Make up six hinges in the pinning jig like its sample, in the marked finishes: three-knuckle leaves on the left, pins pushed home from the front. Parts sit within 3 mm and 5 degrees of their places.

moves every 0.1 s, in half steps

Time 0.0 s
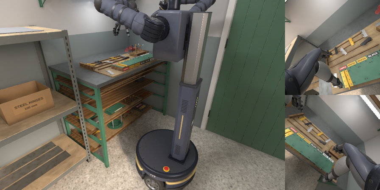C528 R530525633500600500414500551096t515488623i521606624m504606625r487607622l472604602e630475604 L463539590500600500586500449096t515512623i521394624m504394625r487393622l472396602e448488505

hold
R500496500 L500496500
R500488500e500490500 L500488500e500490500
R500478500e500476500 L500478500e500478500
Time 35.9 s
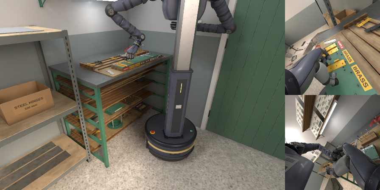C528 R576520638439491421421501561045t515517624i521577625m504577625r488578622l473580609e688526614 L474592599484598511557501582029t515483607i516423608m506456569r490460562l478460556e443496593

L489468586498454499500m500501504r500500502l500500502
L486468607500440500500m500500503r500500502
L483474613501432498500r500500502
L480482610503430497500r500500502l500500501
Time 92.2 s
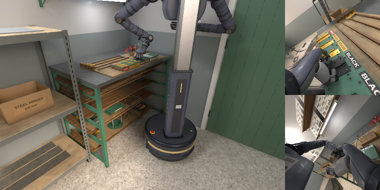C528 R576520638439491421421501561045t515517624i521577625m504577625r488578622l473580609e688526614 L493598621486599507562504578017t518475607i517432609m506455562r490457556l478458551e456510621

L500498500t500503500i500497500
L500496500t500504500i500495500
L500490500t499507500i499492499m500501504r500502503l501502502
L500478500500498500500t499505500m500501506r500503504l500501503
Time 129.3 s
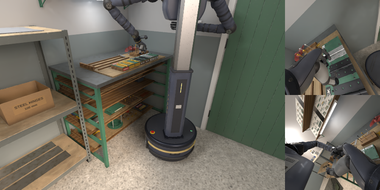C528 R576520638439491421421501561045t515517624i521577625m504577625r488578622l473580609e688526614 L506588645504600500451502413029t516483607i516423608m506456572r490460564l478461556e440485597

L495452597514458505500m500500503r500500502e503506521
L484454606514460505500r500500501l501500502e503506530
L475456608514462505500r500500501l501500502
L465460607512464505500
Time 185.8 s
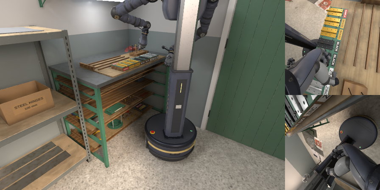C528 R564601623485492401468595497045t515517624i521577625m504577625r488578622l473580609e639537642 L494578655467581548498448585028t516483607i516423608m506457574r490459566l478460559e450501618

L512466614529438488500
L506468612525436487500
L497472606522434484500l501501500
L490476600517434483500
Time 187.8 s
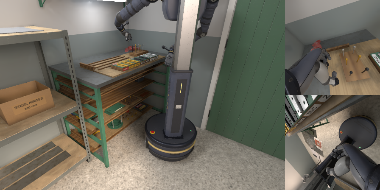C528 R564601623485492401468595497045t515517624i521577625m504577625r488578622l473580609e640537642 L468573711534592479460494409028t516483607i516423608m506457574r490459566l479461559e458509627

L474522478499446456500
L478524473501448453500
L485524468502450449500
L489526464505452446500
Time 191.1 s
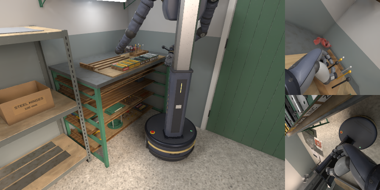C528 R564601623485492401468595497045t515517624i521577625m504577625r488578622l473580609e640537642 L478586698591511539539500408002t517467607i519445608m506457574r490459566l479461559e479537606

Lt500496499i500505499
Lt500496499i500503499
Lt500497500
L500498500t500497500
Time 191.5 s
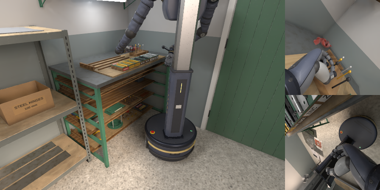C528 R564601623485492401468595497045t515517624i521577625m504577625r488578622l473580609e640537642 L478586698591511539539500408000t517464607i519448608m506457574r490459566l479461559e479537606

L500494500t500500499i500502499
L500488500t501497497i501505497m500500498r500500498l500499499
L498480499t501494496i501507496m500500497r500500497l500500497
L498474499t501492496i502508495m500500497
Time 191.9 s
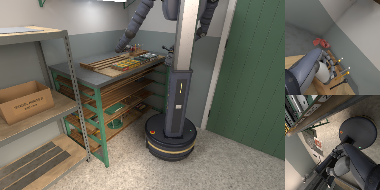C528 R564601623485492401468595497045t515517624i521577625m504577625r488578622l473580609e640537642 L478583698591511539539500408000t517464606i519449608m506457572r490459564l479461558e479537603

L500468500t501491495i502508495m500500497r500500497l501500497
L501460498m500500497r500500497
L502446491499500507500t501490495m500500497l501499498
L506436484495498514500m500500497r499500497l500500498
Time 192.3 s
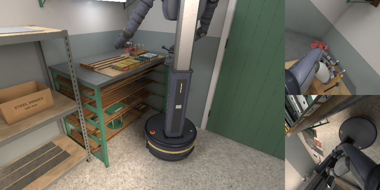C528 R564601623485492401468595497045t515517624i521577625m504577625r488578622l473580609e640537642 L478575698591513539539500408000t517464606i519449607m507457569r491459561l479461555e475535594

L519442463492498530500e452458403
L530452444490498545500m500500497r500500497l500500498
L545466430491502553500
L554478423493510560500
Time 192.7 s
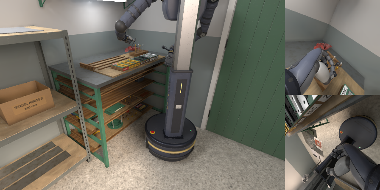C528 R564601623485492401468595497045t515517624i521577625m504577625r488578622l473580609e639537642 L485566684579549537538507408000t517464606i519449608m507457565r490460558l479460553e464522572

L564490415497516561500m500499498r500499498l500499499
R500500500 L569504412503520561500
L570514407507526556500
L570522407508530552500m500499499r499499499l500499499e439394542
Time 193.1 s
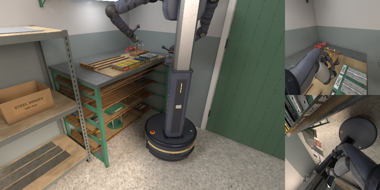C528 R564601623485492401468595497045t515517624i521577625m504577625r488578622l473580609e640537642 L500568663555579527515522404000t518463606i519449608m507455563r490459557l479459552e450498565

L568528408510532549500
L563532407513532543500
L562536405514534536500
L560538401512536532500
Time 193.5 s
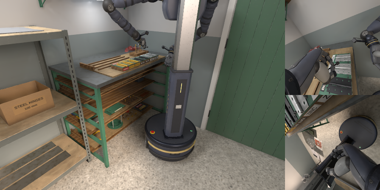C528 R564601623485492401468595497045t515517624i521577625m504577625r488578622l473580609e639537642 L513576642534591524482531407000t518463606i519449608m507455563r490458556l478459551e445489570

L556538400513536527500
L550540400513536522500
L546542399509536514500
L539544398506536508500
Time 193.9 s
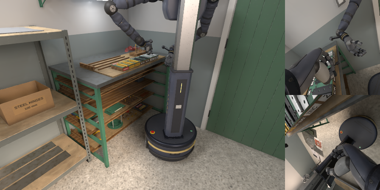C528 R564601623485492401468595497045t515517624i521577625m504577625r488578622l473580609e639537642 L524585620527593524453535419000t518463606i519449608m507455563r490458556l478459551e449493562

L527542399502532504500
L516542405498526499500
L501544435498516496500
L489548477498508499500
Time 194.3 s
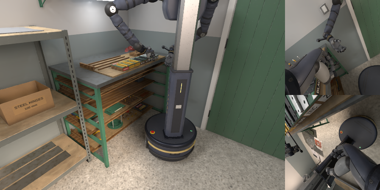C528 R564601623485492401468595497045t515517624i521577625m504577625r488578622l473580609e639537642 L526595602530593520441535428000t518463606i519449608m507455563r490458556l478459551e449495563

L487536502
L495516506
hold
hold
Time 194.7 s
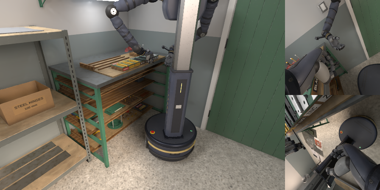C528 R564601623485492401468595497045t515517624i521577625m504577625r488578622l473580609e639537642 L525598603530593519440535428000t518463606i519449608m507455563r490458556l478459551e450498565

hold
L496498502500504500500
L493498502502508501500
L496498502502508501500
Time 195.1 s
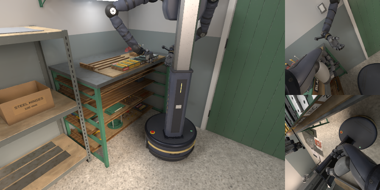C528 R564601623485492401468595497045t515517624i521577625m504577625r488578622l473580609e639537642 L524598603531593519437535430000t518463606i519449608m507455563r490458556l478459551e449498566

L499498502503508500500
L499498502
hold
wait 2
L500502500
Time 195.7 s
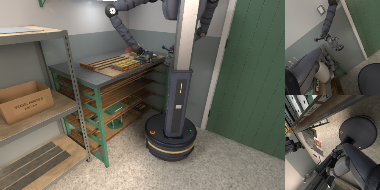C528 R564601623485492401468595497045t515517624i521577625m504577625r488578622l473580609e639537642 L524598604531593519435536433000t518463606i519449608m507455563r490458556l478459551e448497568

L502502501498498499500
hold
L500500500
L499500502
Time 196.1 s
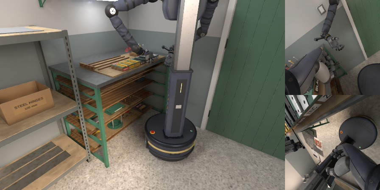C528 R564601623485492401468595497045t515517624i521577625m504577625r488578622l473580609e639537642 L524598604532593519436536432000t518463606i519449608m507455563r490458556l478459551e449498568

L497500503
L495500503
L495500503
L495500503
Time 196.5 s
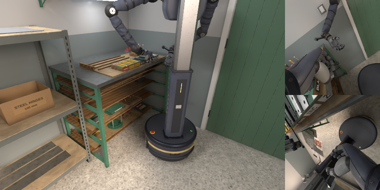C528 R564601623485492401468595497045t515517624i521577625m504577625r488578622l473580609e639537642 L523598604532593519436536432000t518463606i519449608m507455563r490458556l478459551e448497568

hold
L497500503
hold
hold
L500500500
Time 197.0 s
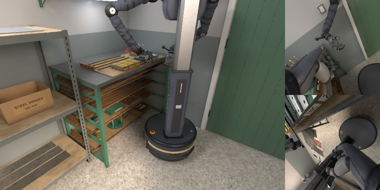C528 R564601623485492401468595497045t515517624i521577625m504577625r488578622l473580609e639537642 L523598605532593519436536432000t518463606i519449608m507455563r490458556l478459551e448497568

L503500497
L507498495
L508498494
L507500495
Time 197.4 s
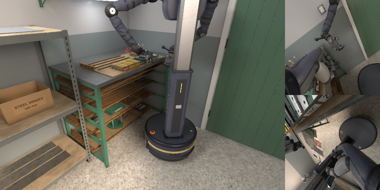C528 R564601623485492401468595497045t515517624i521577625m504577625r488578622l473580609e639537642 L524598604532593519436536432000t518463606i519449608m507455563r490458556l478459551e449497568

hold
hold
hold
hold
L502498501
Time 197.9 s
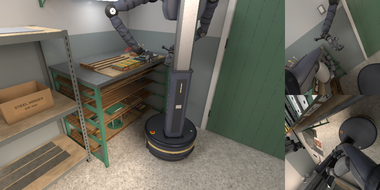C528 R564601623485492401468595497045t515517624i521577625m504577625r488578622l473580609e639537642 L524598604532593519436536432000t518463606i519449608m507455563r490458556l478459551e449498567

hold
L500500503
L497500503
L495500503
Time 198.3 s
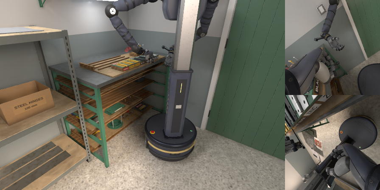C528 R564601623485492401468595497045t515517624i521577625m504577625r488578622l473580609e639537642 L524598604532593519436536432000t518463606i519449608m507455563r490458556l478459551e449498568

L495500503
L496500505
L496500505
L495500503
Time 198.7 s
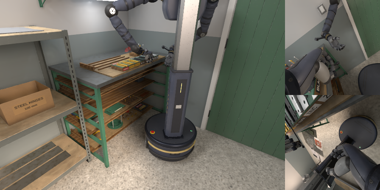C528 R564601623485492401468595497045t515517624i521577625m504577625r488578622l473580609e639537642 L523598605532593519436536432000t518463606i519449608m507455563r490458556l478459551e448497568

L496500502
L496500502
hold
hold
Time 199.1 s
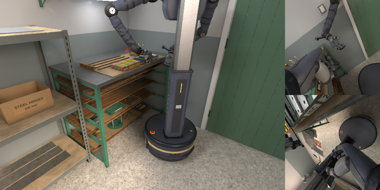C528 R564601623485492401468595497045t515517624i521577625m504577625r488578622l473580609e639537642 L522598606532593519436536432000t518463606i519449608m507455563r490458556l478459551e448497569

hold
L497498503
L492498506
L491500508
L491500508
